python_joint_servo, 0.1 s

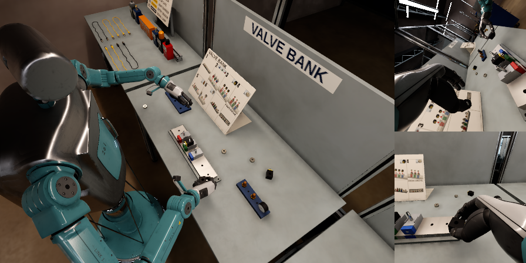R joints 32 54 -59 113 27 -33 88, 457 -145 106, 8 66 -75, 99 -12 0, 22, tips 16 29 124, 24 66 126, 6 66 125. L joints 6 48 -7 111 80 -42 -53, 480 259 173, 50 -19 -84, -45 78 -44, 35, tips 15 -22 124, 24 -71 125, 7 -72 126. Torso joints 409. Base. Camera 328 -525 977, 16 59 -79, 97 -26 0
right.servo_j([0.564, 0.951, -1.026, 1.971, 0.471, -0.571, 1.530])
right.gripper.move(0.022)
right.move_thumb(0.016, 0.029, 0.124)
right.move_index(0.024, 0.066, 0.126)
right.move_middle(0.006, 0.066, 0.125)
left.servo_j([0.109, 0.837, -0.119, 1.943, 1.399, -0.732, -0.925])
left.gripper.move(0.035)
left.move_thumb(0.015, -0.022, 0.124)
left.move_index(0.024, -0.071, 0.125)
left.move_middle(0.007, -0.072, 0.126)
torso.move(0.409)
base.move(0.000, 0.000, 0.000)

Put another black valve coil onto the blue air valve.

right.servo_j([0.473, 0.817, -0.932, 2.061, 0.216, -0.841, 1.743])
right.gripper.move(0.008)
right.move_thumb(0.017, 0.052, 0.116)
right.move_index(0.023, 0.055, 0.122)
right.move_middle(0.006, 0.054, 0.120)
